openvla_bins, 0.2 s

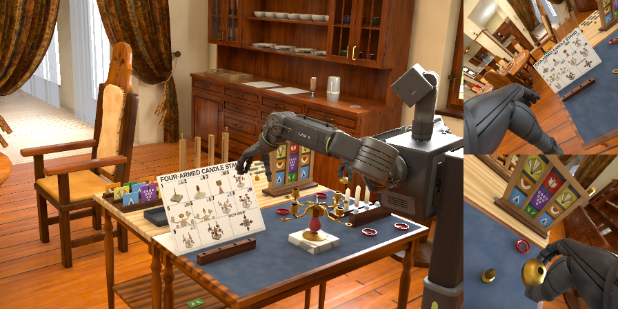R 518 113 2458, -2 96 29, -40 -28 87, 45, tips 13 9 104, 20 67 105, 5 66 105, -8 35 47, -18 35 43. L 75 60 1615, -2 96 28, 71 21 -67, 81, tips 13 10 103, 18 -89 104, 3 -90 105, -11 -90 102, -24 -88 86. Base. Camera 918, 3 -96 -28

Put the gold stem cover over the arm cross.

114 121 94 127 108 123 95 128 128 128 128 128 128 128 128 128 128 129 127 128 128 128 128 128 128 128 128 128 255 128 128 128 128 128 128 128 128 128 128 128 128 128 128 128 128 128 128
